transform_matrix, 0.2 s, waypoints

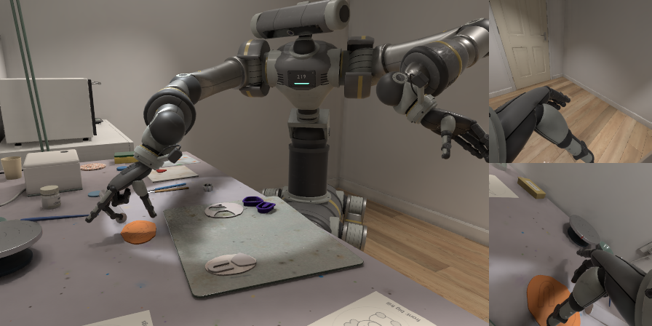R 890 -250 40, 4 3 -100, 69 -72 1, 81, tips 13 -11 103, 21 113 90, 4 53 98, -9 34 56, -18 33 50. L 707 396 176, 64 27 -72, 38 -93 -1, 81, tips 13 10 103, 18 -89 104, 3 -90 105, -11 -90 102, -24 -88 86. Camera 1479 191 325, -92 -30 -24, -30 95 0
right matrix: 0.723 0.689 0.043 0.890 0.688 -0.725 0.034 -0.250 0.055 0.005 -0.998 0.040; gripper: 0.081; thumb: 0.013 -0.011 0.103; index: 0.021 0.113 0.090; middle: 0.004 0.053 0.098; ring: -0.009 0.034 0.056; little: -0.018 0.033 0.050
left matrix: 0.666 0.376 0.644 0.707 0.266 -0.927 0.266 0.396 0.697 -0.006 -0.717 0.176; gripper: 0.081; thumb: 0.013 0.010 0.103; index: 0.018 -0.089 0.104; middle: 0.003 -0.090 0.105; ring: -0.011 -0.090 0.102; little: -0.024 -0.088 0.086

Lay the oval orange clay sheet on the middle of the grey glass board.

right matrix: 0.719 0.695 0.010 0.893 0.694 -0.718 0.051 -0.251 0.043 -0.030 -0.999 0.032; thumb: 0.013 -0.012 0.103; index: 0.022 0.116 0.086; middle: 0.004 0.056 0.102; little: -0.018 0.032 0.051
